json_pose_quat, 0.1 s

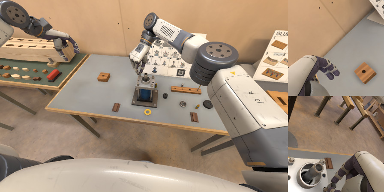R 563 91 188, -3 3 -100, -80 60 4, 1, tips 15 36 124, 16 59 125, 7 45 63, -10 43 56, -22 42 51. L 570 452 258, 0 0 -100, -99 17 0, 61, tips 15 -9 124, 24 -84 125, 6 -85 125, -10 -40 66, -22 -39 60. Camera 124 10 549, 61 8 -79, 13 -99 0
{"right": {"position": [0.563, 0.091, 0.188], "rotation": [0.010, 0.449, -0.893, -0.019], "gripper": 0.001, "thumb": [0.015, 0.036, 0.124], "index": [0.016, 0.059, 0.125], "middle": [0.007, 0.045, 0.063], "ring": [-0.010, 0.043, 0.056], "little": [-0.022, 0.042, 0.051]}, "left": {"position": [0.570, 0.452, 0.258], "rotation": [0.001, 0.644, -0.765, -0.002], "gripper": 0.061, "thumb": [0.015, -0.009, 0.124], "index": [0.024, -0.084, 0.125], "middle": [0.006, -0.085, 0.125], "ring": [-0.010, -0.040, 0.066], "little": [-0.022, -0.039, 0.060]}}

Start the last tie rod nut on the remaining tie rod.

{"right": {"position": [0.565, 0.091, 0.180], "gripper": 0.000, "thumb": [0.017, 0.048, 0.120], "index": [0.018, 0.046, 0.121], "little": [-0.021, 0.041, 0.051]}, "left": {"position": [0.570, 0.453, 0.258], "gripper": 0.060, "thumb": [0.015, -0.008, 0.124], "index": [0.023, -0.085, 0.125], "middle": [0.007, -0.085, 0.125], "little": [-0.021, -0.039, 0.060]}}
